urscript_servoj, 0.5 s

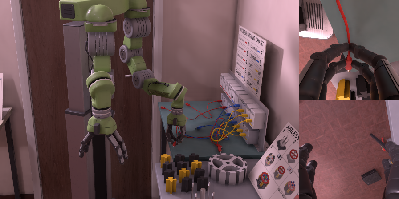R joints 63 4 83 29 110 160 43, 297 -618 265, 0 0 -100, 100 7 0, 126, tips 18 -74 147, 18 74 147, -18 74 147, -18 -74 147. L joints -36 -22 59 64 45 -126 -94, 379 -24 49, -1 0 -100, 100 9 -1, 0, tips 18 5 148, 18 -6 147, -18 -12 147, -18 11 147. Torso joints 803. Base. Camera 847 -1629 918, -33 87 -37, 93 36 1
servoj([1.0959, 0.0785, 1.4532, 0.5094, 1.9115, 2.7907, 0.7450]) # right
rq_move(0) # right
set_thumb([0.018, -0.074, 0.147]) # right
set_index([0.018, 0.074, 0.147]) # right
set_middle([-0.018, 0.074, 0.147]) # right
set_ring([-0.018, -0.074, 0.147]) # right
servoj([-0.6328, -0.3866, 1.0214, 1.1225, 0.7812, -2.1966, -1.6453]) # left
rq_move(255) # left
set_thumb([0.018, 0.005, 0.148]) # left
set_index([0.018, -0.006, 0.147]) # left
set_middle([-0.018, -0.012, 0.147]) # left
set_ring([-0.018, 0.011, 0.147]) # left
set_torso([0.803])
set_base([0.000, 0.000, 0.0000])

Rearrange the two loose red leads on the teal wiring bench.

servoj([1.0960, 0.0780, 1.4546, 0.5088, 1.9110, 2.7912, 0.7445]) # right
servoj([-0.5411, -0.2543, 0.9701, 0.9890, 0.7281, -2.1052, -1.4374]) # left
set_thumb([0.019, -0.028, 0.125]) # left
set_index([0.018, 0.037, 0.113]) # left
set_middle([-0.018, 0.033, 0.116]) # left
set_ring([-0.018, -0.033, 0.115]) # left
set_base([0.000, 0.000, 0.0001])
